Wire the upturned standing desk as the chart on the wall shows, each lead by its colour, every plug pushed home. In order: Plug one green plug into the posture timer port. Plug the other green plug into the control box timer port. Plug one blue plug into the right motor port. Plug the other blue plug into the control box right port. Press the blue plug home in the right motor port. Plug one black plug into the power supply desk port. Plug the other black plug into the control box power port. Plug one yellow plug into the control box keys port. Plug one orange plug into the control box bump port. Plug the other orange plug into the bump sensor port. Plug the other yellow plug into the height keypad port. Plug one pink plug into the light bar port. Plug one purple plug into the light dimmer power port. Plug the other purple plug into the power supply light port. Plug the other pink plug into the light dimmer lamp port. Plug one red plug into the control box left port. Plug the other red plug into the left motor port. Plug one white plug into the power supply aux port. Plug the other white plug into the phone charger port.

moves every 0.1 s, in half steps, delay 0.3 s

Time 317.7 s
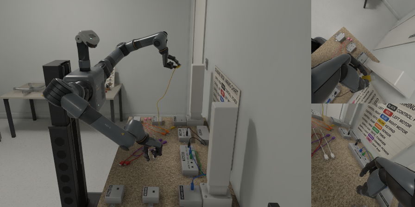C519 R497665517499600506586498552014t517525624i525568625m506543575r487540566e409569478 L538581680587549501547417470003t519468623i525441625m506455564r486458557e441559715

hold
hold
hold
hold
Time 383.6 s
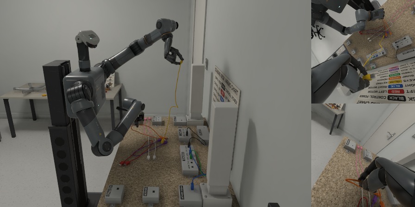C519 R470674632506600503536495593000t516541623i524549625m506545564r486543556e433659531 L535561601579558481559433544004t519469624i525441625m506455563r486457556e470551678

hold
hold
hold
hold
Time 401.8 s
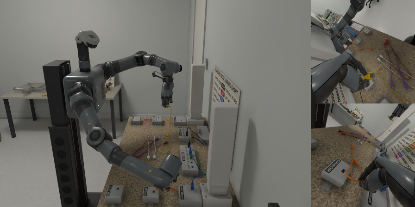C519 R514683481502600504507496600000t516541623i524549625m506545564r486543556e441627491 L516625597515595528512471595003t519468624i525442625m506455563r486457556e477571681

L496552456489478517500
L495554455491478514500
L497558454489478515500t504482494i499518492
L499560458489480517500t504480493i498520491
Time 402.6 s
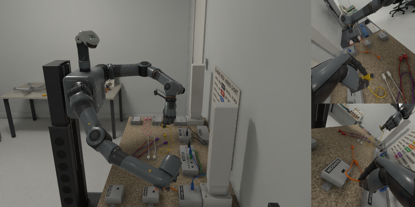C519 R514683481502600504507496600000t516541623i524549625m506545564r486543556e441627491 L514650575481597513483484597003t518468624i524442625m506455563r486457556e483588669

L497570465488482520500
L496574467490482519500
L498576473489484517500
L498572477491486516500
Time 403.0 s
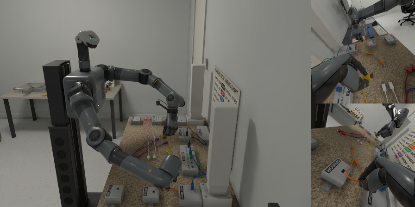C519 R514683481502600504507496600000t516541623i524549625m506545564r486543556e441627491 L514663566467594502471488595003t518468623i524442625m506455563r486457556e483600663

L499562485492490514500
L499550492495494508500
L500538496496498506500
L499528498
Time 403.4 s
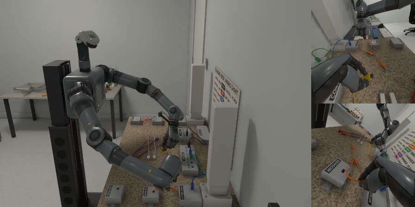C519 R514683481502600504507496600000t516541623i524549625m506545564r486543556e441627491 L513679559454588491462490592003t518468623i524442625m506455563r486457556e481613656

L500514500t504486496i499514494
L501504502500498500500t504488497i499512495
Lt504491498i499510497
L500500500
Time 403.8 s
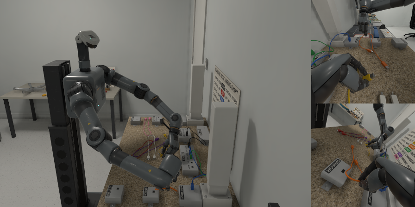C519 R514683481502600504507496600000t516541623i524549625m506545564r486543556e441627491 L513687558449585487460490591003t518468623i524442625m506455563r486457556e478621651

Lt502490497
Li499510496
hold
hold
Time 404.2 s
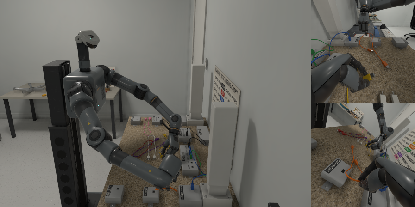C519 R514683481502600504507496600000t516541623i524549625m506545564r486543556e441627491 L513688558449585486459490591004t519469624i524442625m506455563r486457556e477621651

hold
hold
L500504500
Rt502508497i499492496m500500502r500499502 L500510500
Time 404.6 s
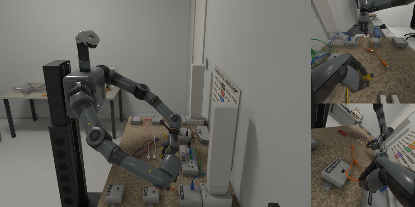C519 R514683481502600504507496600000t516541623i524549625m506545564r486543556e441627491 L513688558449585487459490591004t519469624i524442625m506455563r486457556e477621651

Rt501495500i500505500m500499507r500497506 L500516500
Rt501487501i501515501r500499506 L499518498
Rt502485501i502516500m500500506r500498507 L499516498
Rt501488501i501513500m500500506r500499505 L500514500
Rt500495500i500505500m500500504 L500508500
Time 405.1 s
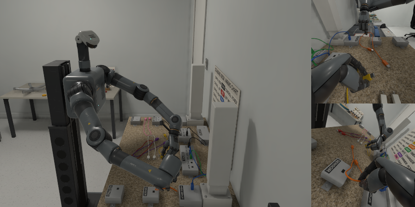C519 R514683481502600504507496600000t515541622i524551625m506544566r487542559e441627491 L513690558449585487459490591004t519469624i524442625m506455563r486457556e477622650

Rt500499500
Rt500501500i500499500
hold
hold
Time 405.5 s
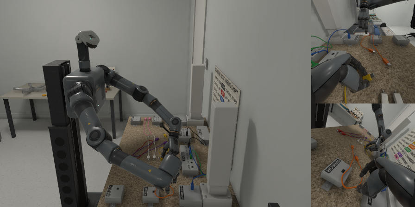C519 R514683481502600504507496600012t517527624i525566625m506544574r487540566e441627491 L513693557449585487460490591004t519469624i524442625m506455563r486457556e476624648

L500504500t501491498i499508497
L500508500t501492498i499507497r500500501
L500510500t501493499i499506498m500500501
L501510502m500500502r500500502
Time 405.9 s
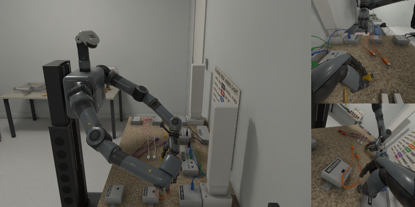C519 R514683481502600504507496600011t517527624i525566625m506544575r487540566e441627491 L513693557449585487459490591004t519469624i524442625m506455563r486457556e476624648

L500508500i500505498m500501503r500501502
L499506498t501494498r500501502
L500506500i500505499m500500502r500501502
L501506502m500500502
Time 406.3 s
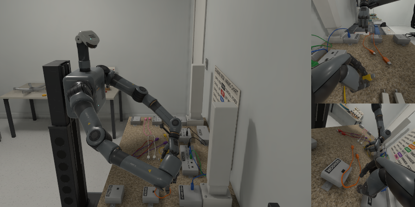C519 R514683481502600504507496600011t517527624i525566625m506544575r487540566e441627491 L513694557449585487459490591004t518469624i524442625m506455564r486457557e475625647

L501504502t500496499r500500502
L500502500
Lm500500501
hold
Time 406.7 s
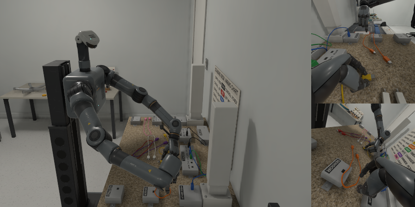C519 R514683481502600504507496600011t517527624i525566625m506544575r487540566e441627491 L513696557449585487459490591002t519467623i524442625m506456567r487459559e475625646

Lt500496499
Lt500495499i500505498m500500499r500500499
Lt500492498i499507497
Lt501487496i499513495m500500498
Lt501481493i498517492m500500498r500499498
Lm500500497
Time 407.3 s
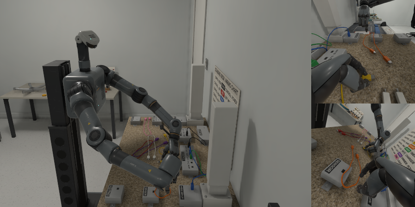C519 R514683481502600504507496600011t517527624i525566625m506544575r487540566e441627491 L513696557449585487459490591001t519467623i524443625m506456568r487458561e475626646

Lt502481493i499517492r500499498
Lm500499498r500500498
Lt503482494
hold
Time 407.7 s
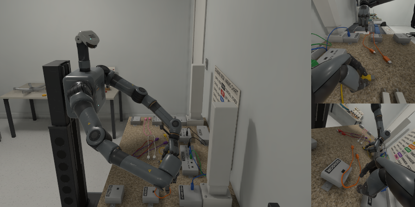C519 R514683481502600504507496600011t517527624i525566625m506544575r487540566e441627491 L513696557449585487459490591000t518466623i524445624m506456566r487458559e475626646

Le505488496
L500502500e509476496
Le512474498
Le515474499
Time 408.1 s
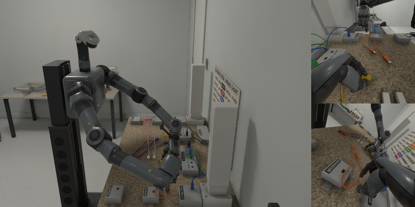C519 R514683481502600504507496600011t517527624i525566625m506544575r487540566e441627491 L513696557449585486459490591000t518466623i524445624m506455564r486458557e475625646

Le514472497
L500502500500500500500e512470493
Le512470491
Le511470489
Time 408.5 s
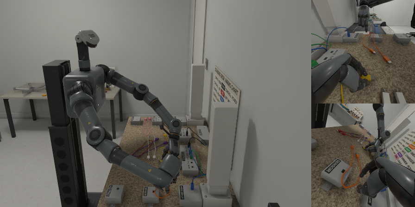C519 R514683481502600504507496600011t517527624i525566625m506544575r487540566e441626491 L513696557449585487460490591000t517466623i524445624m506455564r486458557e477620645

Le508470486
Le506468483
Le505468479
Lt504484495i499514494m500500499e504470477
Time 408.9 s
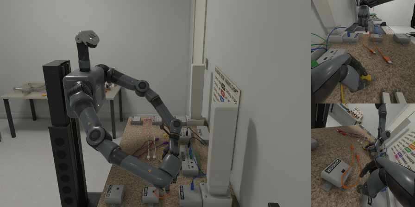C519 R514683481502600504507496600011t517527624i525566625m506544575r487540566e441627491 L513696557449585487460490591000t517466623i524445624m506455564r486458557e479613644

Lt505482494i499516493e503470473
L501496502501500497500i499517492
L498486501502500495500
L500470500502500489500t504484495i499515494
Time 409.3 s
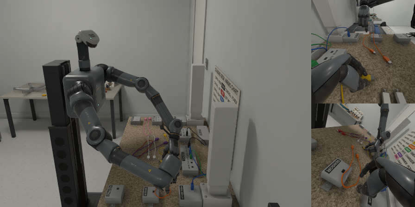C519 R514683481502600504507496600011t517527624i525566625m506544575r487540566e441626491 L513696557449585487460490591000t517466623i524444624m506455563r486458557e480607639

L501456497502502482500t503490497i499509496r500499499e512446525
L502452495503502475500t503491498i499508497
L503452490504502471500t503489497i499510496e508446527
L505456490504504471500t504487496i499513495
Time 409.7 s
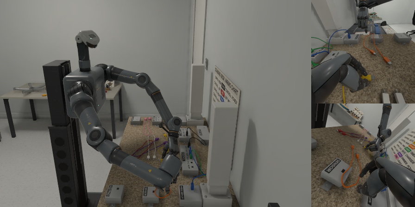C519 R514683481502600504507496600011t517527624i525566625m506544575r487540566e441627491 L513693557453587488459491591000t517466623i524444624m506455563r486458557e482599639

L507464491504504471500t504484495i499514494r500500501
L507470491503502469500t504483494i499516493
L507472491503502469500t503485495i499514494
L509474490504504471500t502491498i499509497
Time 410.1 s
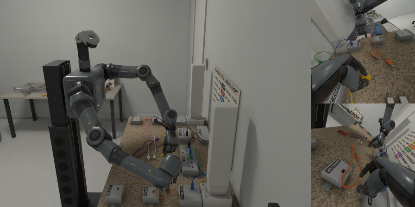C519 R514683481502600504507496600011t517527624i525566625m506544575r487540566e441627491 L514684556471595490459497591001t518466623i524444624m506455563r486457556e484587644

L512478491504504471500t502492498i499508497
L512482491503502469500t503492498
L512484491503502469500
L513484491503502469500
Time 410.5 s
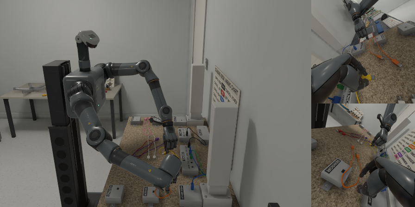C519 R514683481502600504507496600011t517527624i525566625m506544575r487540566e441627491 L517678554494600493461504592000t518466623i524444625m506455563r486457557e483580646

L513486491503504469500
L513490491503504469500
L514492492501504470500
L516494492501502470500
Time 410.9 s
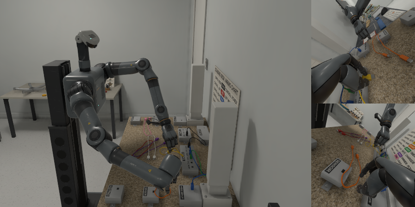C519 R514683481502600504507496600011t517527624i525566625m506544575r487540566e441627491 L521675552520598495465512593001t519467624i524443625m506455563r486457557e483577645

L518496491501502470500
L520498490503504469500
L522500491503504469500
L522500491501502470500
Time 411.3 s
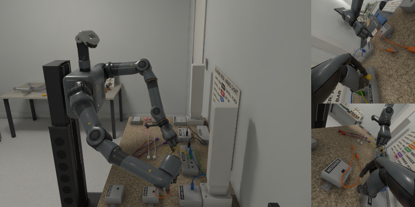C519 R514683481502600504507496600011t517527624i525566625m506544575r487540566e441627491 L525673550541591496471518594001t519467624i524443625m506455563r486457557e483578645

L525502493501502470500
L527504492501504470500
L531510490501504470500
L535514491500504468500e499558496
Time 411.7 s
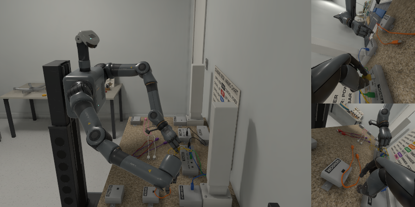C519 R514683481502600504507496600011t517527624i525566625m506544575r487540566e441627491 L530673548561579496478522595001t519467624i524443625m506455563r486457557e483582643

L539518491499504468500e497574503
L545520494500504472500t501489496i499510496e493578505
L545524494500504477500t501487496i499512496e487578501
L540520498498504484500t502485495i499514494
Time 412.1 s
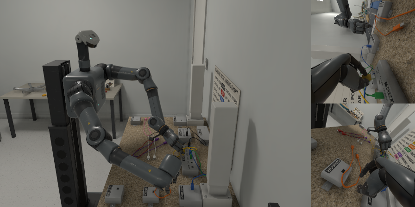C519 R514683481502600504507496600011t517527624i525566625m506544575r487540566e441627491 L537675546575565494485526596001t519467624i524443625m506455563r486457557e483591641

L528518500499502492500t503484494i499516493e488546496
R500500500 L515510501t503486495i499514494
L504506500t502492498i499507497r500500499
hold
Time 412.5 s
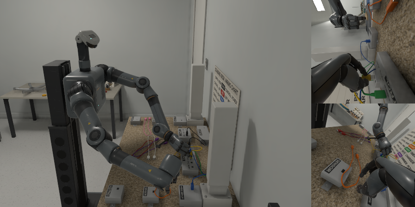C519 R514683481502600504507496600011t517527624i525566625m506544575r487540566e441627491 L548680544586551491493528596000t518466623i524444625m506455563r486457557e481607641

Li499508497
hold
L499500503499500498500
L499504503497500497500
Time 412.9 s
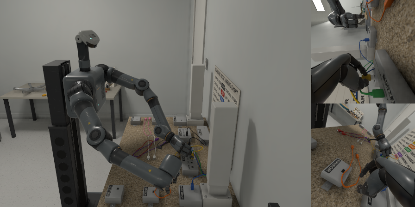C519 R514683481502600504507496600011t517527624i525566625m506544575r487540566e441626491 L549681544586551492493528596001t518466623i524443624m506455563r486457556e480610640

L497508503493500498500
L497508503493502498500
L497508503493502498500
L497508503493500498500
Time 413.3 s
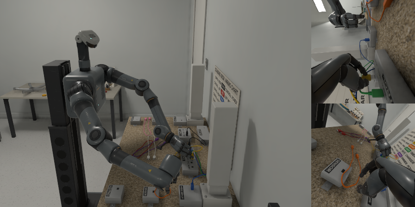C519 R514683481502600504507496600011t517527624i525566625m506544575r487540566e441627491 L549682544586549491493530595001t518466623i524443625m506455563r486457556e479611640

hold
hold
L500500500
hold
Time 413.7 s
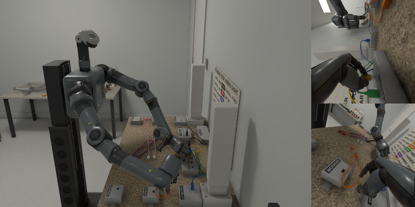C519 R514683481502600504507496600011t517527624i525566625m506544575r487540566e441627491 L548683545587548488494535593001t518466623i524443625m506455563r486457556e479614641

hold
L501502502
hold
L500504500
L502504499
L500506500
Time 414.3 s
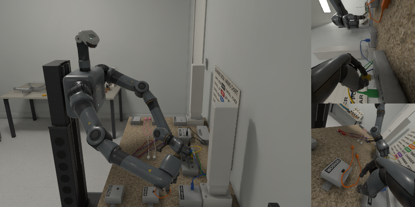C519 R514683481502600504507496600011t517527624i525566625m506544575r487540566e441626491 L548684545587548488494535593001t518466623i524443625m506455563r486457556e479614641

L498506501
hold
hold
L500502500
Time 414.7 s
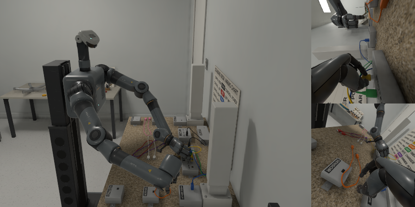C519 R514683481502600504507496600011t517527624i525566625m506544575r487540566e441626491 L548685545587548488494535593001t518466623i524443625m506455563r486457556e478615641

L500504500t503487496i499513495m500500501r500501501
L501506502t504486495i499514494
L501508502t504484494i499516493
L501510502t504481493i498519491
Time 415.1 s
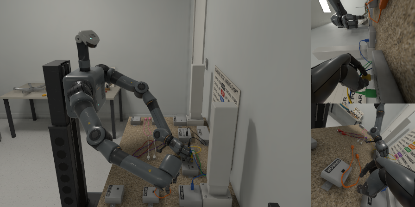C519 R514683481502600504507496600011t517527624i525566625m506544575r487540566e441626491 L548685545587548488494535593001t518466623i524443625m506455563r486457556e478615640

L501512502t504478491i498523489
L501510504t505475490i498525487
L502512506t506473488i498528485
L502512506t507471486i498531482
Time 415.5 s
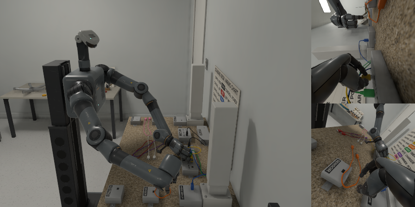C519 R514683481502600504507496600011t517527624i525566625m506544575r487540566e441626491 L548686545587548488494535593000t517465623i524443625m506455564r486458557e478616640

L502514506503498501500r500499500
L505516507
L505518507t508472487
L503520507
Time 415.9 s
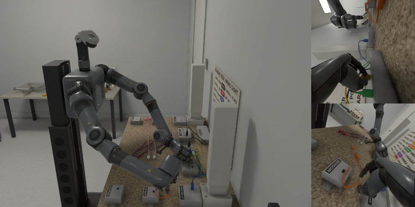C519 R514683481502600504507496600011t517527624i525566625m506544575r487540566e441626491 L548687545587548487494536593000t516463622i524443625m506455564r486458557e477617640

L504520509
L505518509
hold
hold
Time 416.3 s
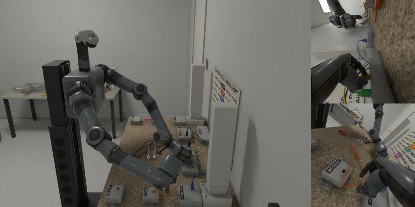C519 R514683481502600504507496600011t517527624i525566625m506544575r487540566e441626491 L548688545587548488493536593000t516463622i524442625m506455564r486457557e477618639

hold
L505514507
L504510505t509474488
L503508501
L501506502
L501506502
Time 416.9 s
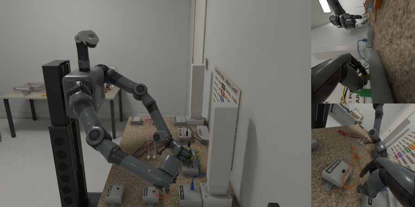C519 R514683481502600504507496600011t517527624i525566625m506544575r487540566e441627491 L548688545587547488494536593000t516462622i524442625m506455564r486457557e476618639

hold
hold
L501504502t505486495i499518493
L501502502t499500500i500501500
